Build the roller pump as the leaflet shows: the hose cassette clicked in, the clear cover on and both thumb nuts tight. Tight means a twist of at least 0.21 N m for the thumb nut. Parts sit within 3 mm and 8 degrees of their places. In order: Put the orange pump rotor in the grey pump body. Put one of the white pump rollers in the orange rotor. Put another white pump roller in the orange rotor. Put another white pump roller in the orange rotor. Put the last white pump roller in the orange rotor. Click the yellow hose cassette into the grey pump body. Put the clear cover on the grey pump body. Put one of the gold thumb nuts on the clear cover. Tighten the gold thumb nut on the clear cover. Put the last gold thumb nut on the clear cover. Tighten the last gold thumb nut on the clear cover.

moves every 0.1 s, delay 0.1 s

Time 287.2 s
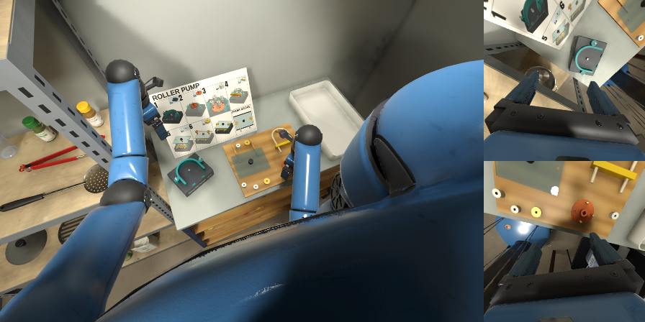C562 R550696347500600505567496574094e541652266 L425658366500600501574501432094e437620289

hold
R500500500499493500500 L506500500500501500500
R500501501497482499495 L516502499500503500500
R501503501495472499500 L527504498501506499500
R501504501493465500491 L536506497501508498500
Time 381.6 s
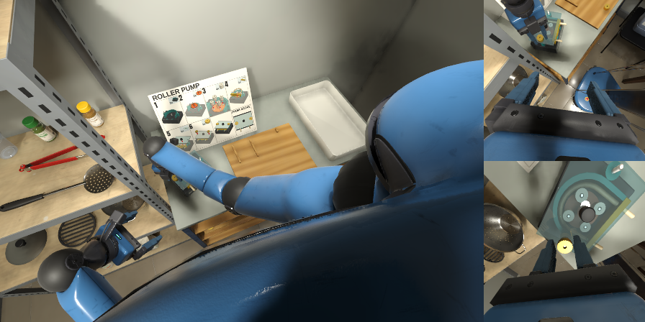C562 R434707341500600500599500515036e500638299 L431667285526582551576515436094e465648200

R501500500500450500500
R501500499500470500500
R500500500500490500500
R500500500
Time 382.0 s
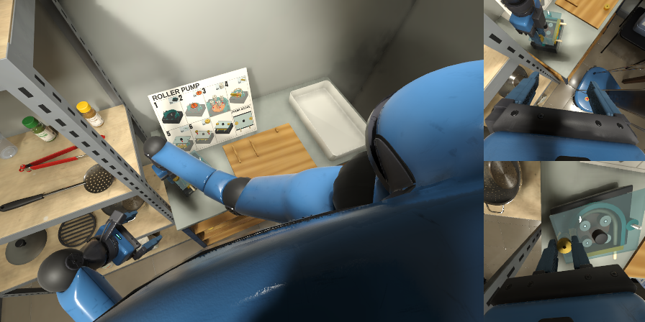C562 R434707342500600500574500567027e500638299 L431667285526582551576515436094e465648200

hold
hold
R500500500500500500490
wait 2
R500500500500523500500
R500500500500546500500
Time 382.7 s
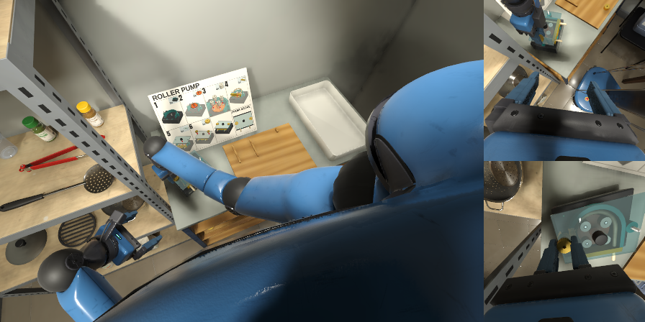C562 R434707342500600500583500556026e500638299 L431667285526582551576515436094e465648200

R500500500500553500500
R500500500500554500500
R500500500500554500500
R499500500500554500500
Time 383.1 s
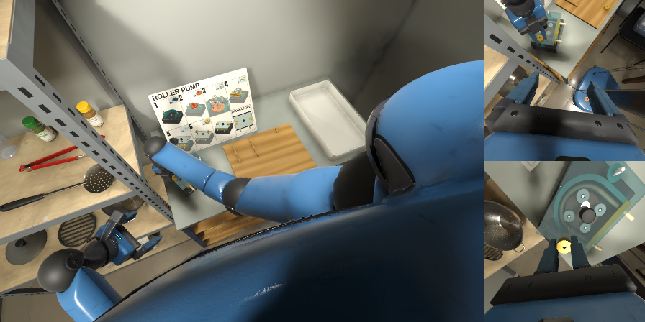C562 R434707342500600500597500477026e500638299 L431667285526582551576515436094e465648200

R499500500500554500500
R499500500500554500500
R499500500500553500500
R499500500500553500500
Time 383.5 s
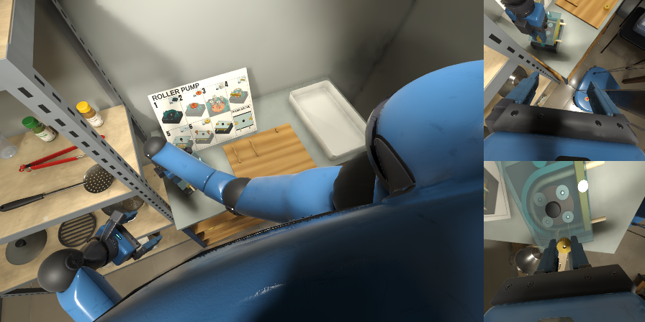C562 R434707342500600500549500413026e500638298 L430667285526582551576515436094e465648201

R499500500500554500500
R499500500500554500500
R499500500500554500500
R499500500500554500500
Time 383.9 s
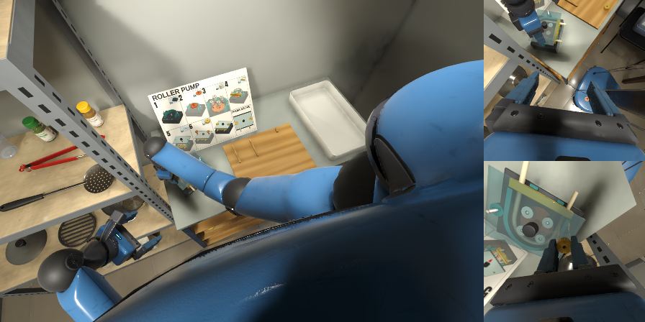C562 R434707341500600500468500405026e500638298 L430667285526582551576515436094e465648201

R499500500500554500500
R499500501500554500514
R499500501500554500510
R499500501500546500500
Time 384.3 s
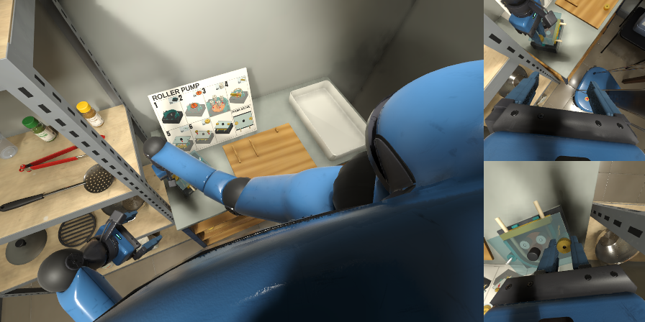C562 R434707342500600500409500460026e500638299 L430667285526582551576515436094e465648201

R499500501500508500500
R500500500500467500500
R500499500500449500500
R501499500500446500500
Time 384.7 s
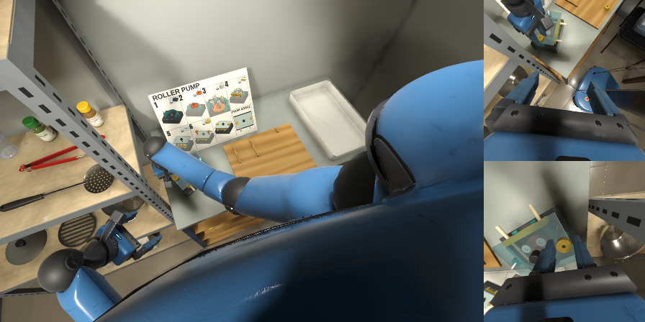C562 R434707341500600500423500436036e500638299 L431667285526582551576515436094e465648200

R501500499500446500500
R500500499500446500500
R499500500500446500500
R500500500500446500500
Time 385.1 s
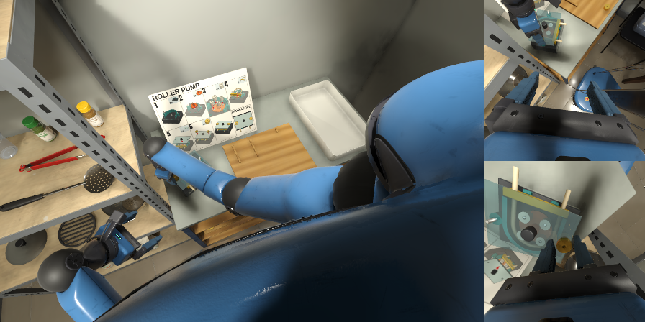C562 R434707342500600500496500400036e500638299 L431667285526582551576515436094e465648201

R500500500500447500500
R500500500500447500500
R500499500500446500500
R500499500500446500500
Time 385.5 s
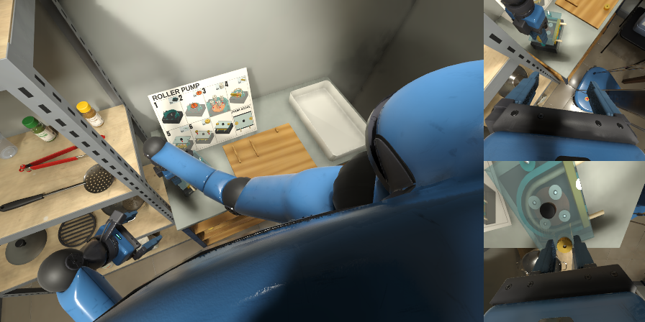C562 R434707341500600500571500429036e500638299 L431667285526582551576515436094e465648200

R500500500500446500500
R500500500500446500500
R500500500500447500500
R500500500500447500483
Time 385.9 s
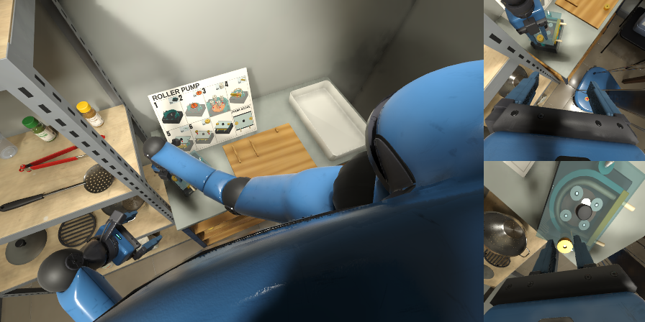C562 R434707341500600500600500505036e500638299 L431667285526582551576515436094e465648200

R501499500500446500500
R500499500500454501500
R500500500500493500500
R501500500500533500500
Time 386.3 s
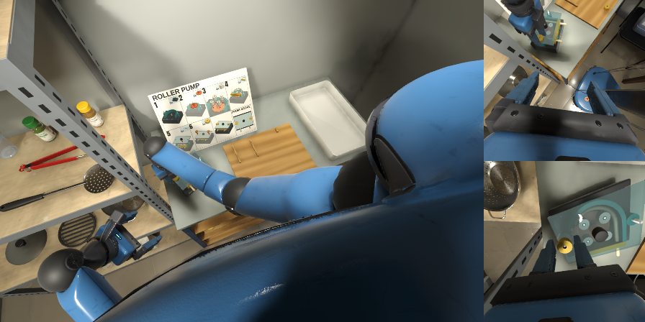C562 R434707342500600500584500554036e500638299 L431667285526582551576515436094e465648200

R500500500500550500500
R500500500500553500500
R500500500500554500500
R499500499500554500500
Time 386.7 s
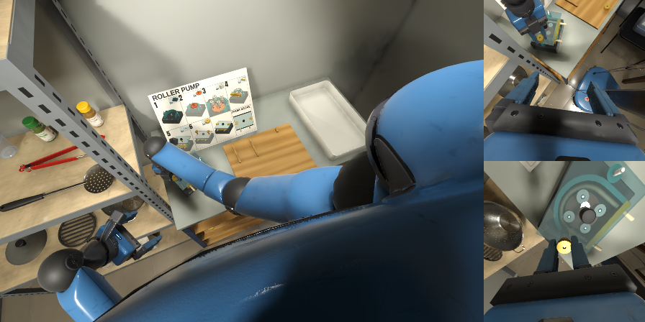C562 R434707342500600500597500477027e500638298 L431667285526582551576515436094e465648200

R499500499500554500500
R499500499500553500500
R499500500500554500490
R499500500500554500500
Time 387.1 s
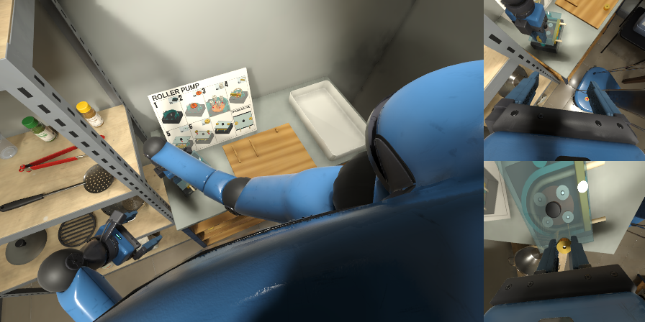C562 R434707342500600500548500413026e500638299 L430667285526582551576515436094e465648200

R499500500500553500500
R499500500500554500500
R499500500500554500500
R499500500500554500500
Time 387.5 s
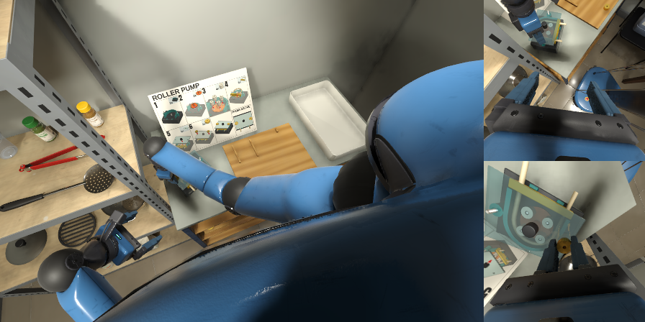C562 R434707341501600500468500405026e500638299 L430667285526582551576515436094e465648200

R499500500500554500500
R499500501500554500514
R499500501501554500510
R499500501501546500500
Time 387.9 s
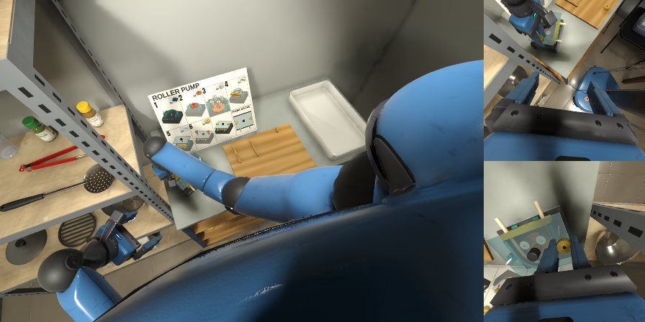C562 R434708341500600500409500460026e500638299 L430667285526582551576515436094e465648201

R499500501500507500500
R500500500500467500500
R500499500500450500500
R500499500500446500500
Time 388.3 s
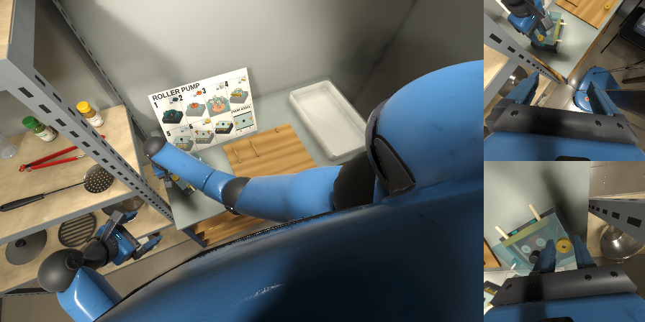C562 R434708341500600500423500436036e500638298 L431667285526582551576515436094e465648200

R501500500500446500500
R501500500500446500500
R500500500500446500500
R500500500500446500500
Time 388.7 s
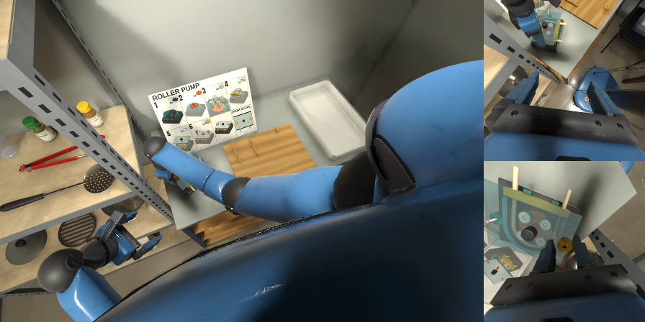C562 R434708342500600500496500400036e500638299 L431667285526582551576515436094e465648201

R500500500500446500500
R500500500500447500500
R500499499500447500500
R500499499500446500500
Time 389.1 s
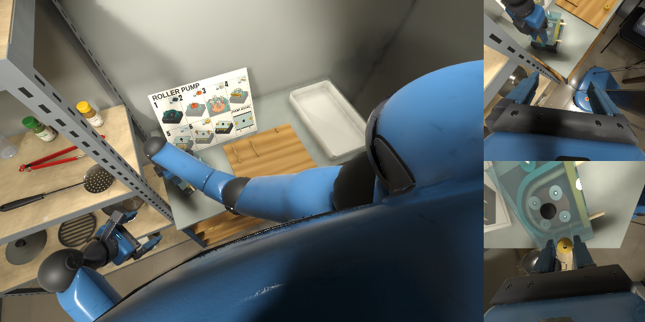C562 R434707342500600500571500429036e500638299 L431667285526582551576515436094e465648200

R500500500500446500500
R500500500500446500500
R500500500500446500500
R500500500500447500483
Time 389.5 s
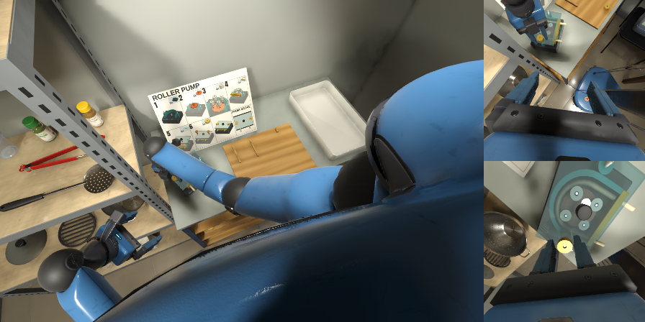C562 R434708341500600500600500505036e500638299 L431667285526582551576515436094e465648200

R500500500500447500500
R500499500500450500500
R500499500500469501500
hold
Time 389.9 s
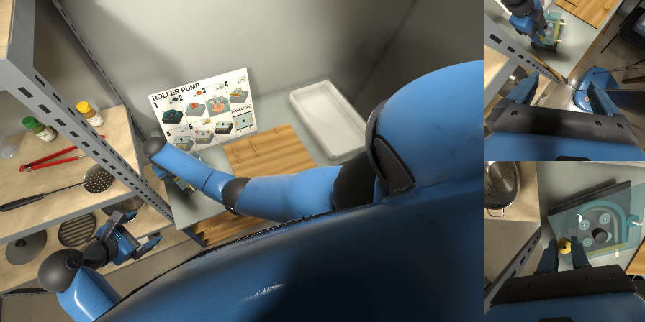C562 R434708341500600500575500566027e500638298 L431667285526582551576515436094e465648200

R500499500500499500500
R500499500500500500490
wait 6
R500498500500523500500
R500498500500546500500
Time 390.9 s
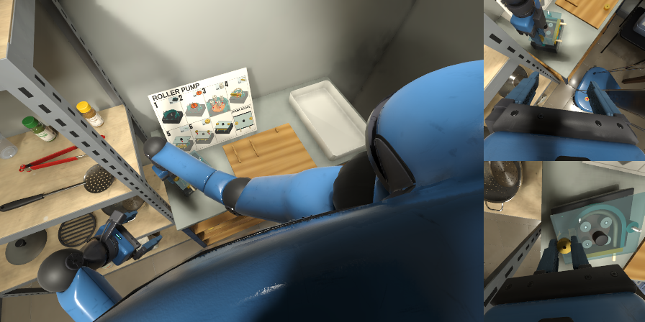C562 R434708342500600500577500563027e500638298 L431667285526582551576515436094e465648200

R500498500500553500500
R500498500500553500500
R500498500500554500500
R500498500500554500500
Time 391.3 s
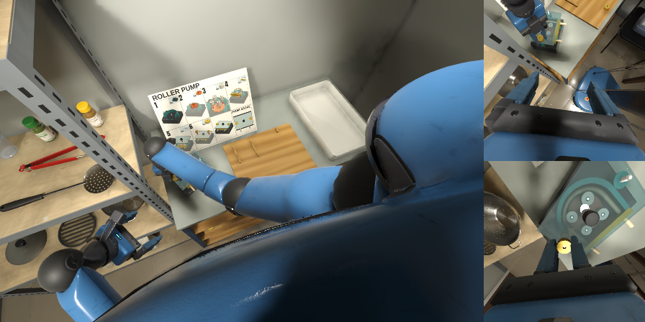C562 R434708341500600500599500487027e500638298 L431667285526582551576515436094e465648200

R499498500500554500500
R499499500500554500500
R499498500500554500500
R499498500500554500500
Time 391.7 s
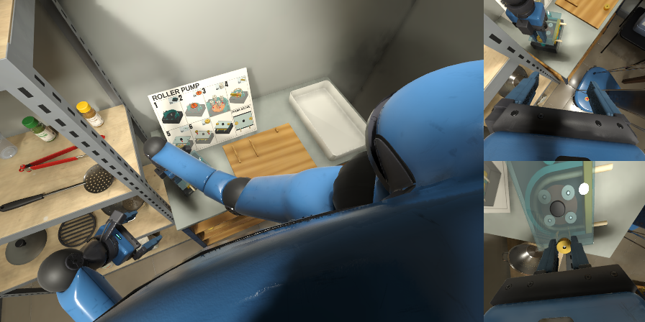C562 R434708342500600500557500418027e500638299 L430667285526582551576515436094e465648200

R499498500500553500500
R499498500500553500500
R499499500500554500500
R499499500500554500500
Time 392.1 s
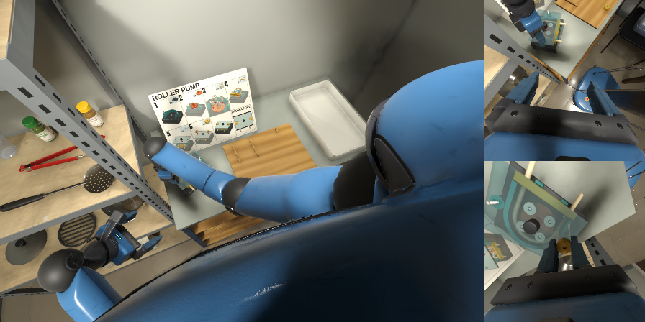C562 R434708341501600500479500402027e500638299 L431667285526582551576515436094e465648200

R499498501500554500500
R499498501500554500515
R499498501501554500509
R499498501501546500500
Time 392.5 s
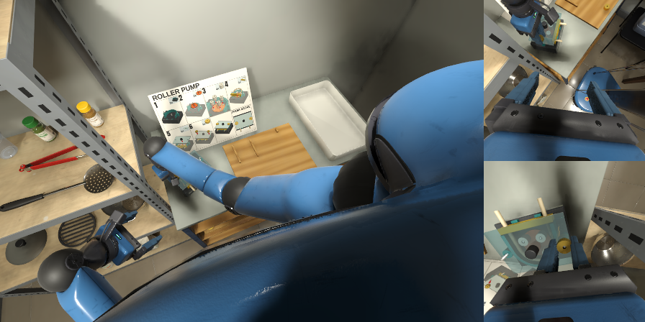C562 R434708341501600499413500450027e500638299 L431667285526582551576515436094e465648200

R499498501501508501500
R499498501500467501500
R499498501500449500500
R499498501500445500500
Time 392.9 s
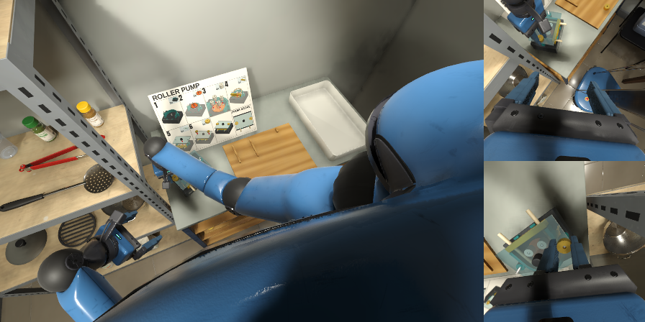C562 R434708341500600499417500445027e500638299 L431667285526582551576515436094e465648201

R500500500500445500500
R501501499500446500500
R501500499500446500500
R501500500500446500500
